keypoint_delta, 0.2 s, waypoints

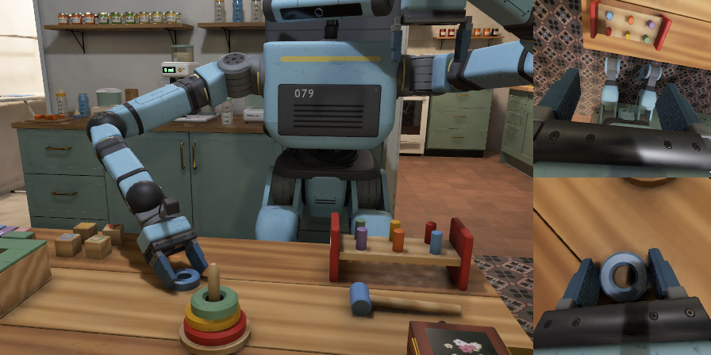R -155 384 751, 53 67 -53, -71 0 -71, 61. L 276 -11 775, 0 100 0, -99 0 14, 94. Camera 410, 0 26 97, 100 0 0

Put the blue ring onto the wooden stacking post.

R499500500493500493508500507 L500500500
